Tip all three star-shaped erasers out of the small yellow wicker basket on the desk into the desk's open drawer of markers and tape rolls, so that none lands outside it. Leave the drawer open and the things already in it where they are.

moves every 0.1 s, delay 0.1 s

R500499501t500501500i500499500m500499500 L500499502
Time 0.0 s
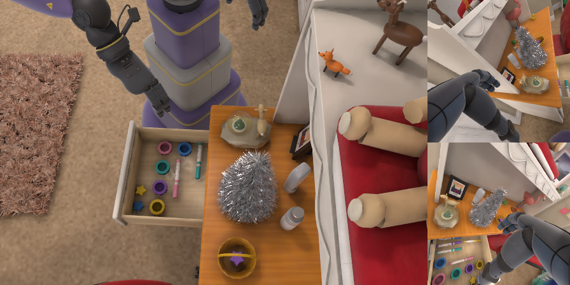C565 R468657355500600501566500425083t517489604i526592607m507592607e384589394 L523651410500600501434499576083t517511604i526408607m507408607e556608486

R503495497499500500500t500511501i500488500m500488500
R507490490496499500500
R512485481494498499500t500515501i500489500m500489500
R517481475492497499500t500513500i500489500m500489500
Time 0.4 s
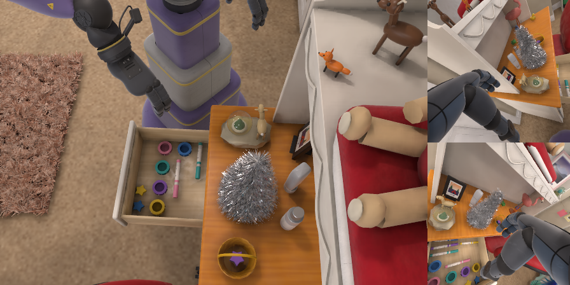C565 R471654350501600496567497426064t517501606i526580607m507580607e386589391 L523651410500600501435499576083t517511604i526408607m507408607e556608486

R520477469490497499500t500513500i500488500m500488500
R522474465489497499500t500513500i500488500m500488500
R523473464489497499500t500511500i500488500m500488500
R523473464489496499500t500502500i500498500m500499500
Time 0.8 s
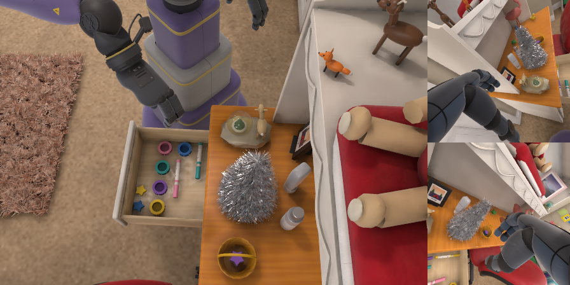C565 R481643334503598481570484431034t517516606i526566607m507566607e393590384 L523651410500600501435499576083t517511604i526408607m507408607e556608486

R523473463489496499500t501511498i500491498m500496499
R523473463489497498500t500502500i500496500m500496500 L500499501
R523473463489497498500t500502500i500495500m500495500
R523473463488496499500t500507498i500493498m500496499
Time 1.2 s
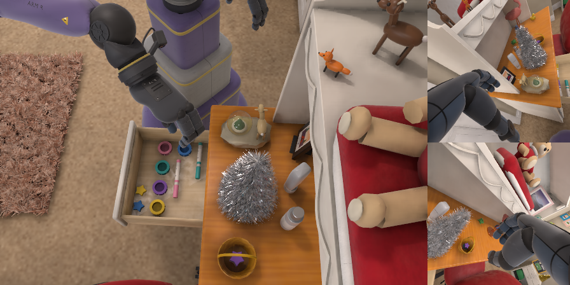C565 R490634319506594467573473437024t517521605i526561606m507561606e400591378 L523651410500600501434499576083t517511604i526408607m507408607e556608486

R523473463488496499500t499500500i500499500m500499500
R523473464489497499500
R521474466490497499500t500496501
R518478471491497499500
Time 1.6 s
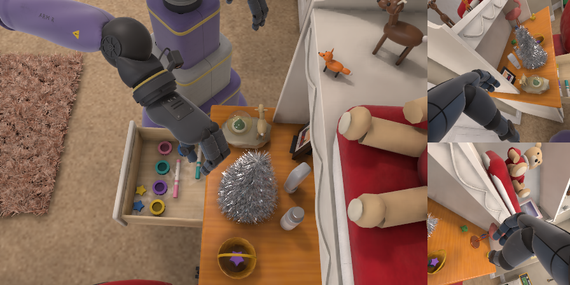C565 R501621299510586451576462448022t516522605i526559606m507559606e413589368 L523651410500600501434499576083t517511604i526408607m507408607e556608486

R514483478492497499500
R510487485494498499500
R506491491
hold
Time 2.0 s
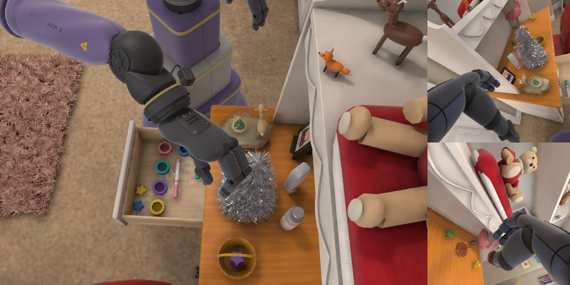C565 R506616291512582444577457454023t517521605i526560606m507560606e418588364 L523651410500600501434499576083t517511604i526408607m507408607e556608486

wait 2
R500498502
hold
R500497503
R500496504
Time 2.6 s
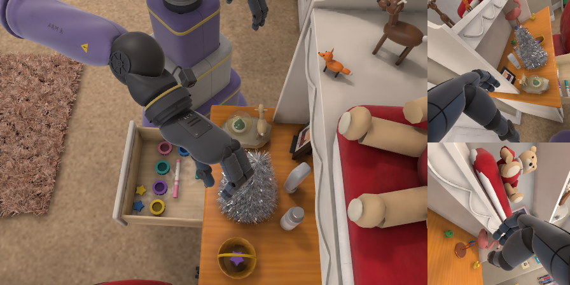C565 R506616291512582444577457454023t517521605i526560606m507560606e418588364 L523651410500600501435499576083t517511604i526408607m507408607e556608486

R500497503499500500500
hold
hold
hold
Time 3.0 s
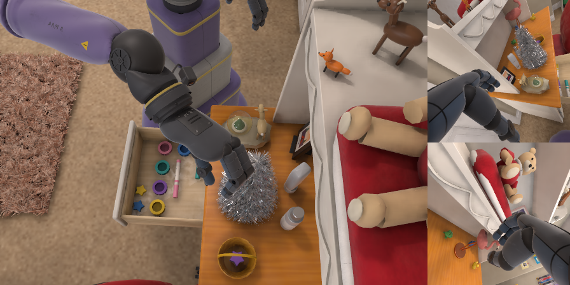C565 R506615291512581443577456454023t517521605i526560606m507560606e418588364 L523651410500600501435499576083t517511604i526408607m507408607e556608486

R500500502 L500500502
R500503502e500503498 L500503502e500504500
R500507501e501509499 L500508502e501509500
R500510501e502515500 L500512501e501513499
R500514502e502519501 L500514501e501516499
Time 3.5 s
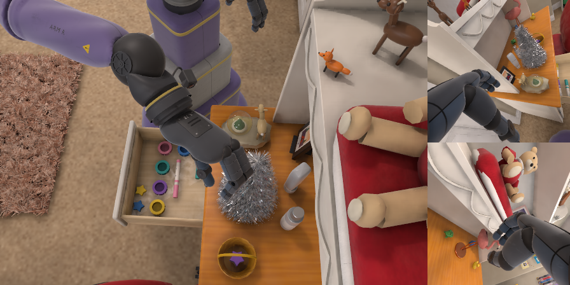C565 R506617291512581443577456454023t517521605i526560606m507560606e418590364 L523653410500600501435499576083t517511604i526408607m507408607e556610486

R500517502e502521501 L500517502e500519500
R500521502e503523502 L500521502e500520501
R500524502e504524503 L500525501e499521501
R501522502e503523502 L500523501e500521500
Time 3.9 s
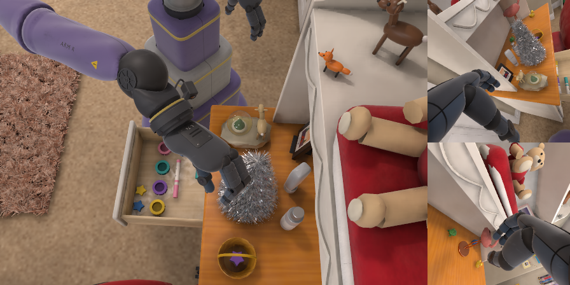C565 R506626291512581443577456454023t517521605i526560606m507560606e419599365 L523661410500600501435499576083t517511604i526408607m507408607e556618486

R501519502e502522500 L500519501e501521500
R500519502e502522500 L500519502e501521500
R500519502e501522501 L500520502e501521500
R500519502e502522500 L500520502e501521500
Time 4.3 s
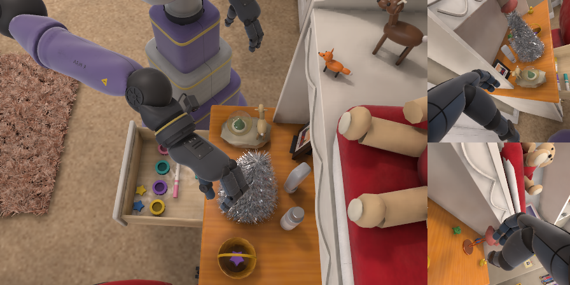C565 R506637291512581443577456454023t517521605i526560606m507560606e419611366 L522673410499600501435499576083t517511604i526408607m507408607e555630486

R500519501e502522500 L501520501e501521499
R500518501e501522500 L501519501e501521499
R500519502e501522500 L500519501e501521499
R500519502e501522500 L500519501e501521499
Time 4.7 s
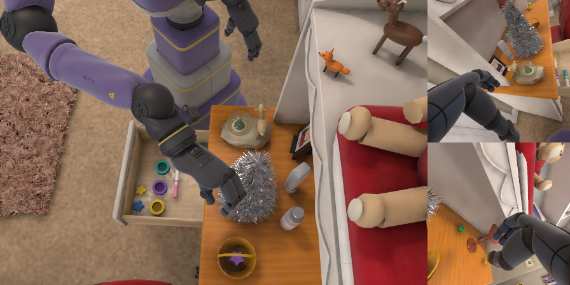C565 R506646291512581443577456454023t517521605i526560606m507560606e420621366 L523682410499600501435499576083t517511604i526408607m507408607e556639486

R500519501e502522500 L500520502e500521500
R500518501e502521500 L500519502e500521500
R500518502e501521499 L500518501e501520499
R500520502e501522500 L500520501e501521499
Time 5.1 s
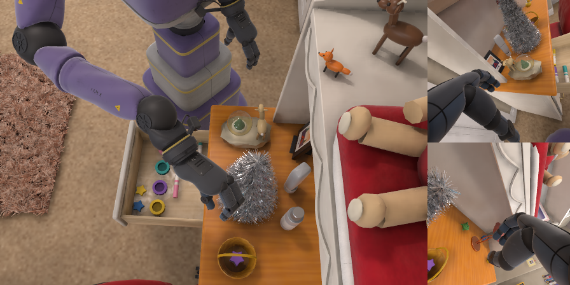C565 R506655291512581443577456454023t517521605i526560606m507560606e420631366 L523691410499600501434499576083t517511604i526408607m507408607e556649486

R500519501e501522500 L500521501e501521499
R500518502e501521499 L499520502501500501500e501521499
R500518502e501521499 L500521502e501521499
R500518501e501522499 L500521502e501521499
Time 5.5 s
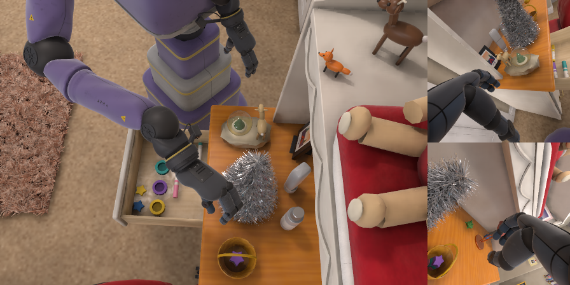C565 R506665291512581443577456454023t517521605i526560606m507560606e420640366 L522700410499600502435498576083t517511604i526408607m507408607e556658485

R500519502e502522499 L500521502e500522499
R500520502e501522500 L500521501501500501500e500522499
R500520501e502522500 L499522501e500521499
R500518501e502521499 L499522502e501521499
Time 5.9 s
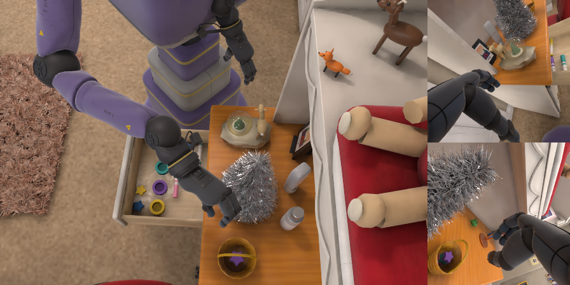C565 R506673291512581443577456454023t517521605i526560606m507560606e420648366 L522709410498600503435497576083t517511604i526408607m507408607e556665485

R500517502e501521499 L500521502500500501500e501521499
R500518502e501522499 L500521502501500501500e501521499
R500519501e502522499 L499522502501500501500e501521499
R500518501e502522499 L499521502501500501500e501521499
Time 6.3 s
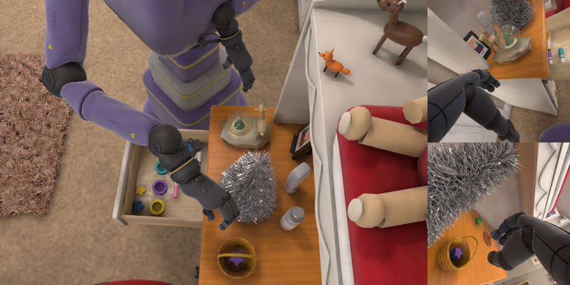C565 R506683291512581443577456454023t517521605i526560606m507560606e420660366 L522721410497600504435495575083t517511604i526408607m507408607e557677485

R500517502e501521499 L500521501e501521499
R500517502e501521499 L500521502501500501500e501521499
R500517501e501521499 L499521502e501521498
R500515501e501521498 L500518502501500501500e502521498
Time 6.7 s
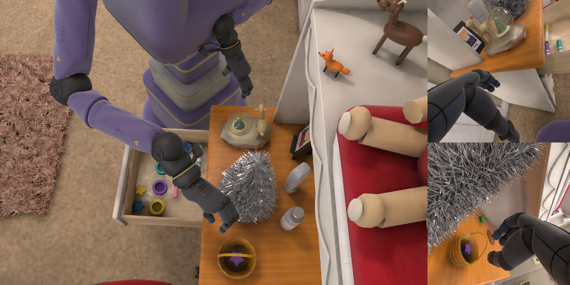C565 R506691291512581443577456454023t517521605i526560606m507560606e420669366 L522730411495600505435493575083t517511604i526408607m507408607e557686485

R500511502e500519497 L500514501e502520498
R500507502e501514498 L500510501e501514498
R500502501e502508500 L499506501e500507499
hold
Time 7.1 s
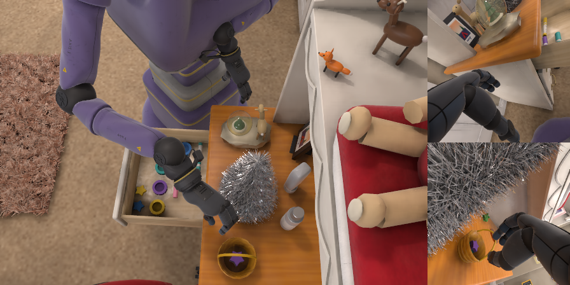C565 R506696291512581443577456454023t517521605i526560606m507560606e419676366 L522736411495600506435492575083t517511604i526408607m507408607e557693484

L500500502
hold
hold
hold
R501505498
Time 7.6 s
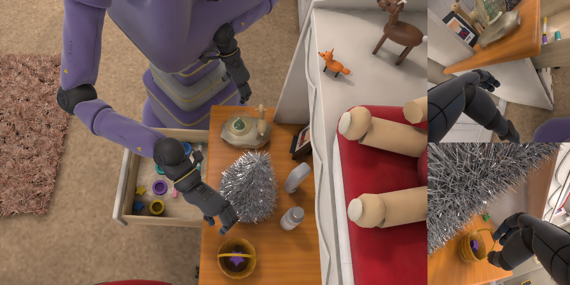C565 R506696291512581443577456454023t517521605i526560606m507560606e419676366 L522737411495600506435492575083t517511604i526408607m507408607e557693484

R502513494
R503519491
R502523489
R502526488
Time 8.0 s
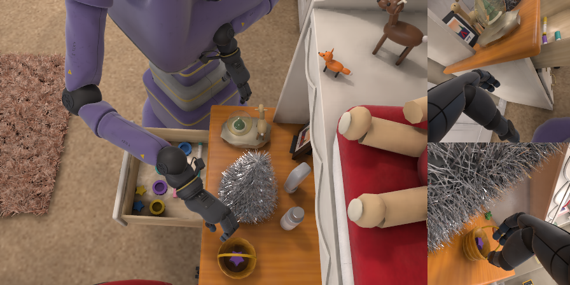C565 R507703288512581443577456454023t517520605i526560606m507560606e422677366 L522737411495600506435492575083t517511604i526408607m507408607e557693484

R503526489
R502523491
R501518493500500500500
R501512495
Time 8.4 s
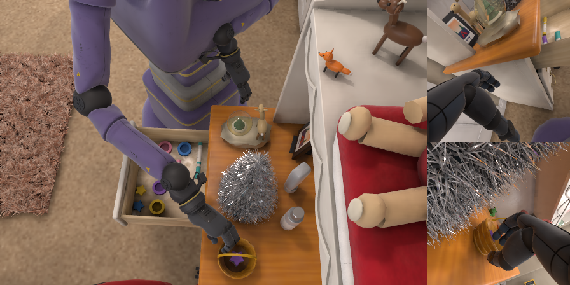C565 R508715282512581443577456454023t517520605i526560606m507560606e429678365 L522737411495600506435492575083t517511604i526408607m507408607e557693484

R501508498
R500503500
R500500501
hold
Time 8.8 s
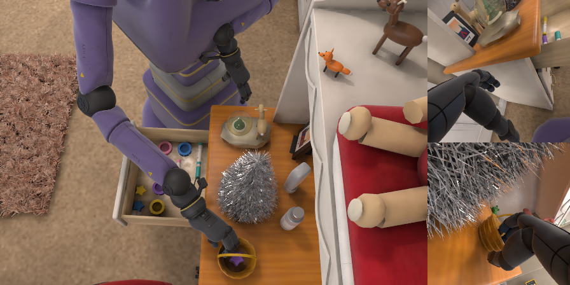C565 R509718281512581443577456454023t517520605i526560606m507560606e431678365 L522737411495600506435492575083t517511604i526408607m507408607e557693484

Rt500505500i500495500m500495500
hold
Rt500505500i500495500m500495500
Rt500504500i500495500m500495500
Rt500503500i500495500m500495500
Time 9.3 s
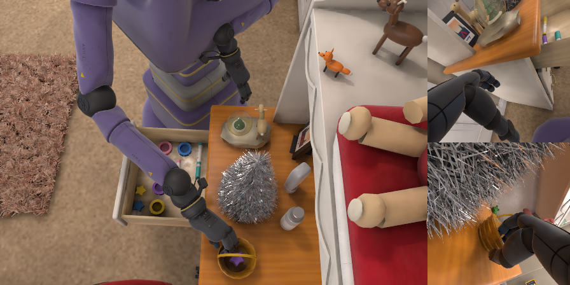C565 R509718281512581443577456454012t517526605i526554607m507554607e431678365 L522737411495600506435492575083t517511604i526408607m507408607e557693484

Rt500503500i500495500m500495500
Rt500504500i500495500m500495500
Rt500504500i500495500m500499500
Rt500504500i500495500m500501500
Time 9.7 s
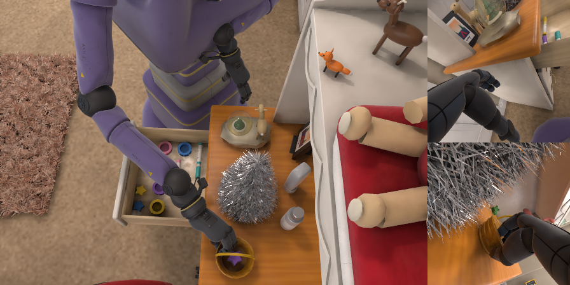C565 R509718281512581443577456454003t517530606i526548607m507548607e431678365 L522737411495600506435492575083t517511604i526408607m507408607e557693484

Rt499500500i500499500m500499500
Rt501510496i500492496m500495498
Rt502520491i500485492m500491496
Rt503527487i500481489m500489495
Rm500490495
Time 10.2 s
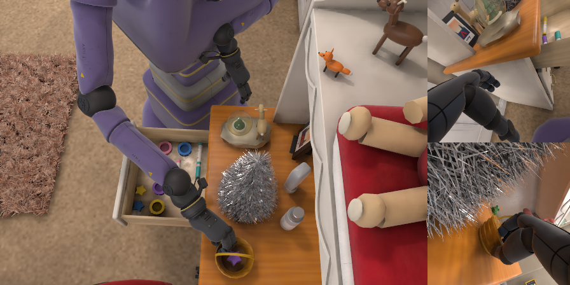C565 R508718281512581443577456454000t517532605i526546606m507546606e431679365 L522737411495600506435492575083t517511604i526408607m507408607e557693484

R500495501m500490495
R500489501
R500482501
R500478501
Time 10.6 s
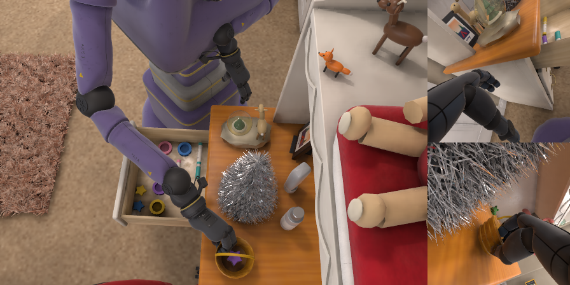C565 R508715281512581443577456454000t517532605i526546606m507546606e430678365 L522737411495600506435492575083t517511604i526408607m507408607e557693484

R500482501
R500490501
hold
hold
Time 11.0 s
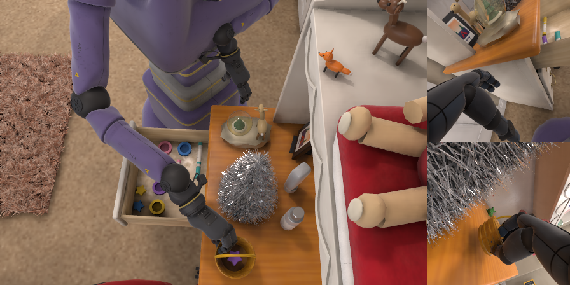C565 R508710281512582443577456454000t517533604i526546606m507546606e428676363 L522737411495600506435492575083t517511604i526408607m507408607e557693484

hold
R493496508501500500500
R485494515503500501500
R478494522505501501500
R474493527506501501500
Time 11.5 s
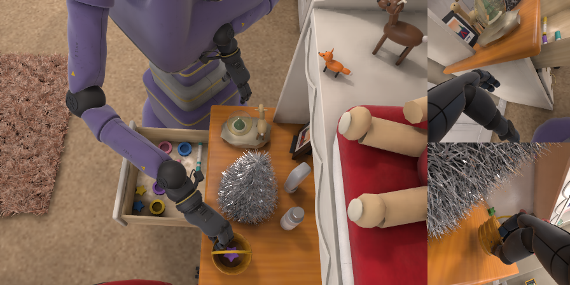C565 R504709285511583446577459452000t517533604i526546606m507546606e420676365 L522737411495600506435492575083t517511604i526408607m507408607e557693484

R469492532507501502500
R467492535508501502500
R467492537509502502500
R468491538509502502500 L500499501
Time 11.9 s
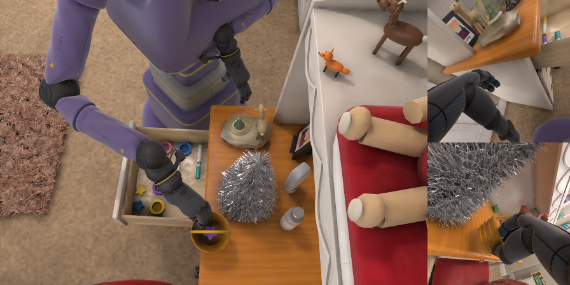C565 R490707299508589456577466446000t517533604i526546606m507546606e403670371 L522737411495600506435492575083t517511604i526408607m507408607e557693484

R470490539510502502500
R472490541511502502500
R476490543512502502500
R480489544513502502500
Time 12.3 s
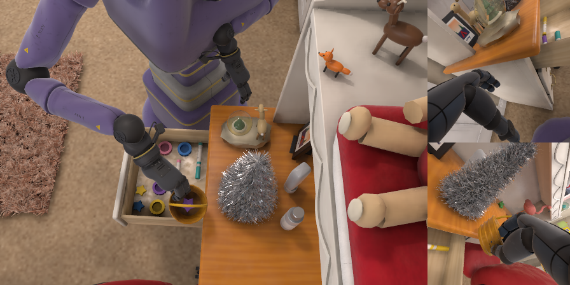C565 R477703317504595470577478440000t517533604i526546606m507546606e388661377 L522737411495600506435492575083t517511604i526408607m507408607e557693484

R485489545514503503500
R490489546516503503500
R496492542517503503500
R500498537518503503500e499493493
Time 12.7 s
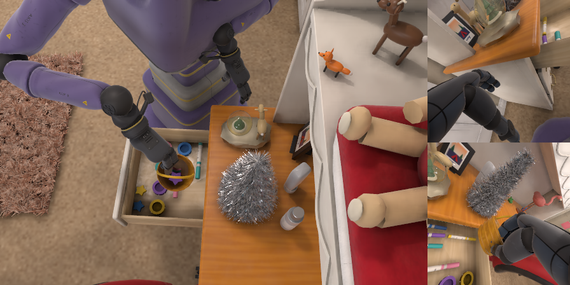C565 R471699337500600492575495434000t517533604i526546606m507546606e382655379 L522737411495600506435492575083t517511604i526408607m507408607e557693484

R503505530518503502500
R504511524518503502500
R504517517518503502500
R504522510517503502500
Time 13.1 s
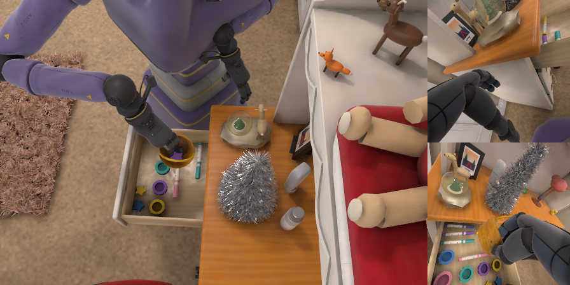C565 R472702349497599516572513432000t517533604i526546606m507546606e383655377 L522737411495600506435492575083t517511604i526408607m507408607e557693484

R504525502517503502500
R503527495517504501500t503522490i500484490
R502528492517504501500t503524488i500482489m500490494
R501528491518503501500
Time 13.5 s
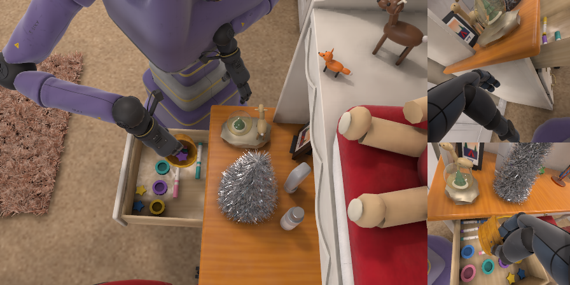C565 R474715350496589545568536435000t517533605i526546606m507546606e391661373 L522737411495600506435492575083t517511604i526408607m507408607e557693484

R501526489517503500500
R500523489517503500500m500490495
R500519489517503500500
R500515489517503500500
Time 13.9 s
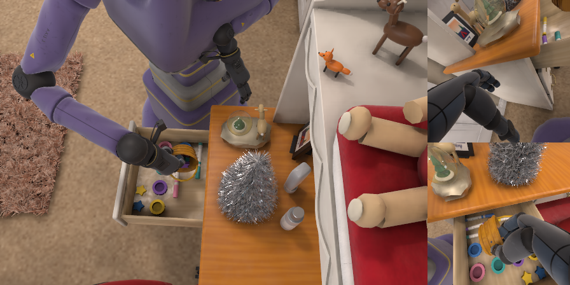C565 R474726346498574568565553445000t517533604i526546606m507546606e400668370 L522737411495600506435492575083t517511604i526408607m507408607e557693484

R500509489517503500500t502518492i500486492m500492496
R500504489517503500500t502516493i500487493m500493496
R500501489517503500500
R499500489517503500500
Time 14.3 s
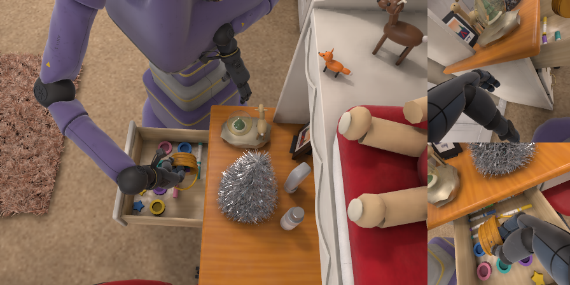C565 R474729341501553585563566458000t517533605i526546606m507546606e412672366 L522737411495600506435492575083t517511604i526408607m507408607e557693484

R499500489517503500500t502517493
R499501490517503499500
R498502491515503499500t503520492i500486492m500492496
R498502492513503499500t503524489i500483490m500490495
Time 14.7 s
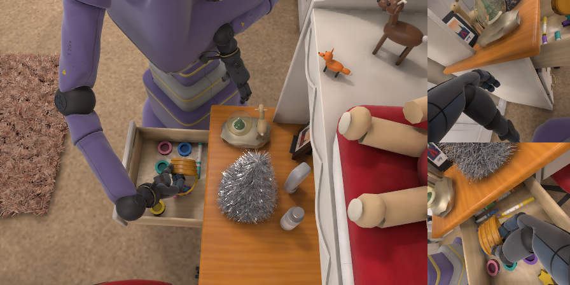C565 R474730336506529596562574474000t517533605i526546606m507546606e426672359 L522737411495600506435492575083t517511604i526408607m507408607e557693484

R498503494511502499500t503525488
R499501496508501500500
R500499500505501500500i500482489
R499498502t503522489i500483490e515493495
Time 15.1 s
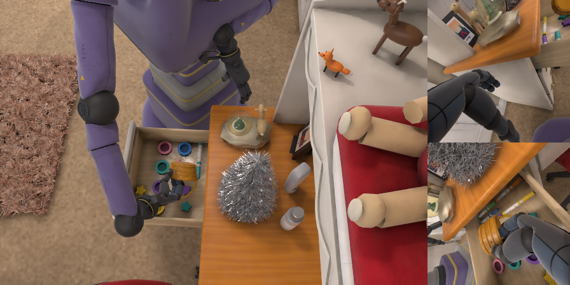C565 R474730333509514599563576484000t517533605i526546606m507546606e439669354 L522737411495600506435492575083t517511604i526408607m507408607e557693484

Rt502516493i500487493m500493496e507496497
hold
hold
R501498502496499501500t502517493
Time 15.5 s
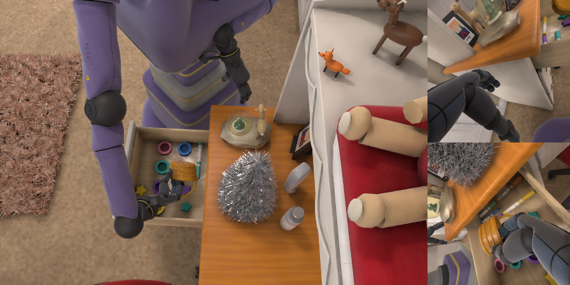C565 R474730333509513599563576484000t517533605i526546606m507546606e441668353 L522737411495600506435492575083t517511604i526408607m507408607e557693484

R501497505492498501500
R501495509489498501500
R501494510487498501500
R502494511485498501500t502518492m500492496
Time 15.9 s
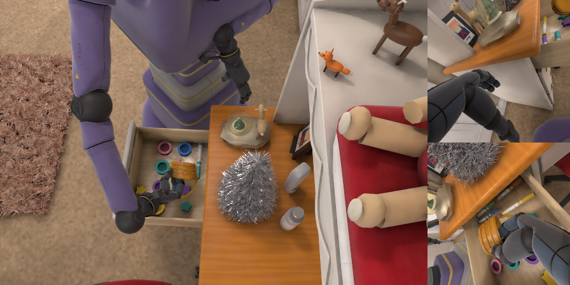C565 R474730335506526596562575476000t517533605i526546606m507546606e425672360 L521737411495600506435492575083t517511604i526408607m507408607e557693484

R502494513483497501500t502518493
R502495514482497501500t502517493
R501496513482497500500
R501496513482497500500
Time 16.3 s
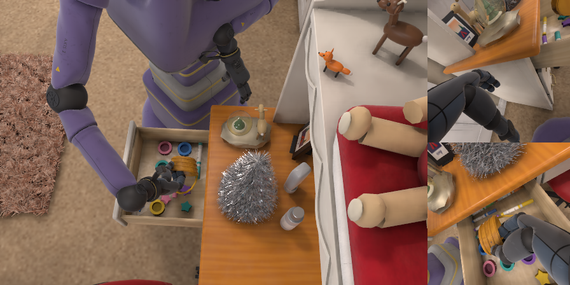C565 R475729340501550587562568460000t517533605i526546606m507546606e410671366 L522737411495600506435492575083t517511604i526408607m507408607e557692484

R501494514482497500500
R500489514482497500500
R500484514482497500500
R500478514482497499500t502518492e477487507
